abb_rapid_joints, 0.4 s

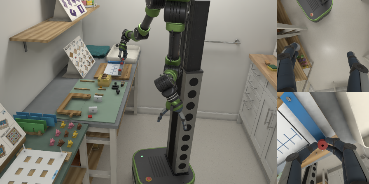R joints 78 34 48 32 -103 56, 245 -735 92, -1 -2 -100, -69 -73 3, 18, tips 0 -20 144, 12 14 146, -12 14 146. L joints 65 -18 125 -38 -98 -113, 137 486 168, 0 -6 -100, -78 62 -4, 126, tips 0 75 145, 12 -74 147, -12 -74 147. Torso joints 816. Base. Camera 546 1591 949, -17 -87 -46, -98 18 3
T_ROB_R: MoveAbsJ [78.1,33.6,47.9,31.9,-103.3,56.4], vmax, fine, tool0;
T_ROB_R: g_MoveTo 17.6;
T_ROB_R: Set_thumb [0.0,-20.4,144.4];
T_ROB_R: Set_index [11.5,14.3,145.9];
T_ROB_R: Set_middle [-11.5,14.2,145.9];
T_ROB_L: MoveAbsJ [64.7,-17.6,124.7,-37.7,-97.6,-112.6], vmax, fine, tool0;
T_ROB_L: g_MoveTo 126.1;
T_ROB_L: Set_thumb [0.0,75.2,145.4];
T_ROB_L: Set_index [11.5,-74.1,146.5];
T_ROB_L: Set_middle [-11.5,-74.1,146.5];
Set_torso [815.8];
Set_base [0.0,0.0,0.0];

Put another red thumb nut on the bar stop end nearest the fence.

T_ROB_R: MoveAbsJ [78.1,33.9,45.4,31.4,-100.9,55.0], vmax, fine, tool0;
T_ROB_R: g_MoveTo 2.6;
T_ROB_R: Set_thumb [0.0,-10.1,141.2];
T_ROB_R: Set_index [11.5,5.6,142.9];
T_ROB_R: Set_middle [-11.5,5.0,142.6];
